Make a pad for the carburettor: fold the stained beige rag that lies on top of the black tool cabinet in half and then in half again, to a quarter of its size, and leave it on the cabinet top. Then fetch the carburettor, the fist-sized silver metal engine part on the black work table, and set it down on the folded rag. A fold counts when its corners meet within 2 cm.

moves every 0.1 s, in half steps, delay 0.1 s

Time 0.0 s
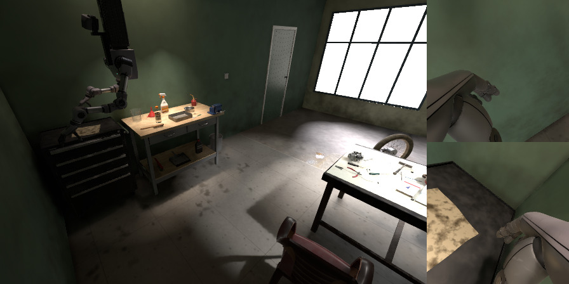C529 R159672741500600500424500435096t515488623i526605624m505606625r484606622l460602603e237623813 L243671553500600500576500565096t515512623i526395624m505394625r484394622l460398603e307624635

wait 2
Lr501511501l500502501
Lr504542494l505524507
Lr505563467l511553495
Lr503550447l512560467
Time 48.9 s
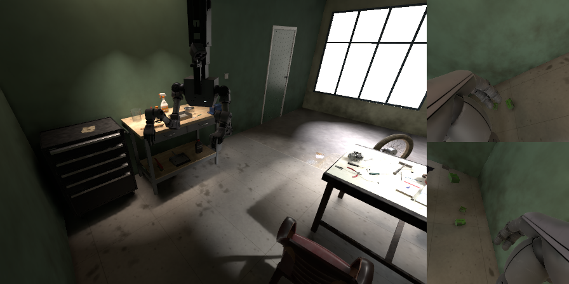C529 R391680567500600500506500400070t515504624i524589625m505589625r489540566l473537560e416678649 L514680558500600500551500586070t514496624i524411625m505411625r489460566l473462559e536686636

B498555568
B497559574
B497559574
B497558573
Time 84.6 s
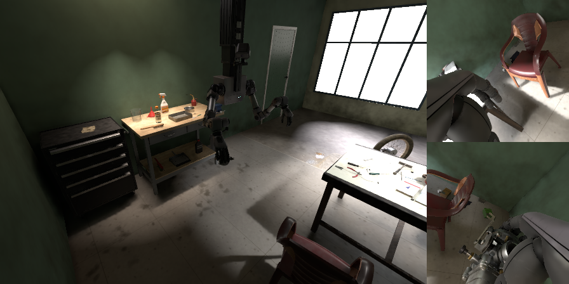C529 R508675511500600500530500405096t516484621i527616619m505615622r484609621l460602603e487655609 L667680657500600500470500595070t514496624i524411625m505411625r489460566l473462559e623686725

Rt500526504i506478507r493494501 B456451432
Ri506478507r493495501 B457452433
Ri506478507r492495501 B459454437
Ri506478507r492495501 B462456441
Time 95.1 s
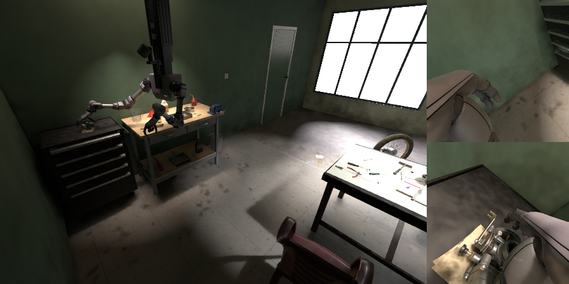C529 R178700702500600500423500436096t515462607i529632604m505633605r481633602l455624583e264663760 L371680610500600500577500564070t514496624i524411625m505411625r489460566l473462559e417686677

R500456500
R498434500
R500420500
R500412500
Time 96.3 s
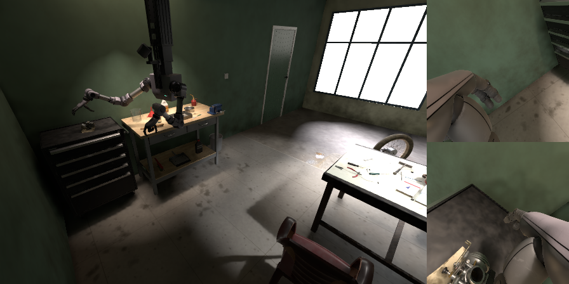C529 R178670702500600500423500436096t515462607i529632604m505633605r481633602l455624583e258654759 L371680610500600500577500564070t514496624i524411625m505411625r489460566l473462559e417686677

hold
hold
hold
hold
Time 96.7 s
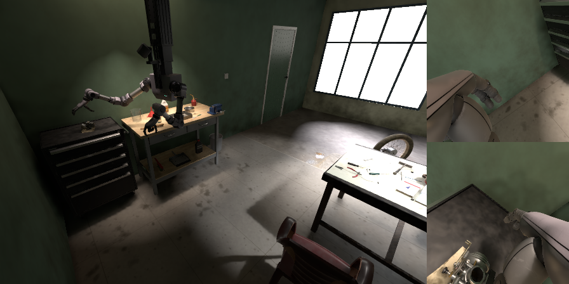C529 R178670702500600500424500436096t515462607i529632604m505633605r481633602l455624583e258654759 L371680610500600500577500564070t514496624i524411625m505411625r489460566l473462559e417686676

hold
hold
hold
hold
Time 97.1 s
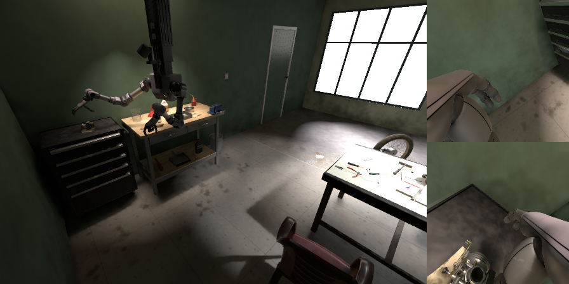C529 R178670702500600500424500436096t515462607i529632604m505633605r481633602l455624583e258654759 L371680610500600500577500564070t514496624i524411625m505411625r489460566l473462559e417686676

done
